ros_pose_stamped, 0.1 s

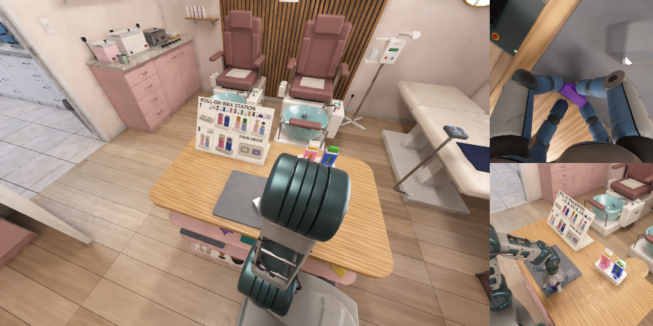R 364 130 901, 0 0 -100, 100 -7 0, 41, tips 0 -29 157, 22 0 154, 0 31 157, -20 0 153. Base. Camera 15 188 1567, 64 21 -74, 31 -95 0
pose: {position: {x: 0.3635, y: 0.1302, z: 0.9007}, orientation: {x: 0.731, y: 0.682, z: 0.001, w: 0.002}}
gripper: {position: 0.0410}
thumb: {thumb_x: 0.0000, thumb_y: -0.0293, thumb_z: 0.1571}
index: {index_x: 0.0222, index_y: 0.0000, index_z: 0.1536}
middle: {middle_x: 0.0000, middle_y: 0.0306, middle_z: 0.1572}
ring: {ring_x: -0.0205, ring_y: 0.0000, ring_z: 0.1533}
base: {forward: 0.0000, left: 0.0000, turn_left: 0.000}

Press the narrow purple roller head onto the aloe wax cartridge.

pose: {position: {x: 0.3632, y: 0.1281, z: 0.8967}, orientation: {x: 0.710, y: 0.704, z: 0.001, w: 0.002}}
gripper: {position: 0.0264}
thumb: {thumb_x: 0.0000, thumb_y: -0.0218, thumb_z: 0.1546}
index: {index_x: 0.0206, index_y: 0.0000, index_z: 0.1531}
middle: {middle_x: 0.0000, middle_y: 0.0179, middle_z: 0.1521}
ring: {ring_x: -0.0207, ring_y: 0.0000, ring_z: 0.1530}
base: {forward: 0.0001, left: 0.0000, turn_left: 0.000}
